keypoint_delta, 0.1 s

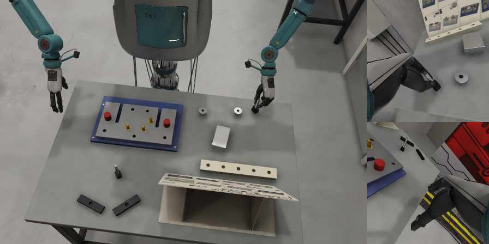R -449 1062 791, 0 100 0, -3 0 -100, 96, tips 15 -12 123, 21 106 124, 4 106 125. L 365 1124 826, -24 96 -10, -38 0 93, 0, tips 15 -36 124, 16 -55 126, 6 -45 64. Base. Camera 1180, 3 84 54, 100 -4 0

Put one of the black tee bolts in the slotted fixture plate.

R500500500 L501497499t501491497i501508497m500500500 B500500500
